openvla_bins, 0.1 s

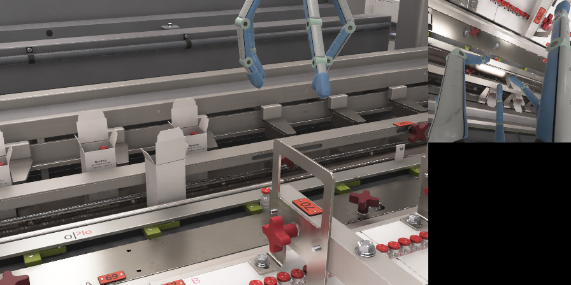R 87 -85 715, -9 93 35, -99 -13 9, 63, tips 0 -46 192, 138 -45 166, 20 27 192, -20 27 192, -138 -45 166. Camera 381, -1 -93 -36

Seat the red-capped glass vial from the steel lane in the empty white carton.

128 130 129 127 134 132 60 128 132 128 128 128 128 128 128 128 128 128 128 128 128 128
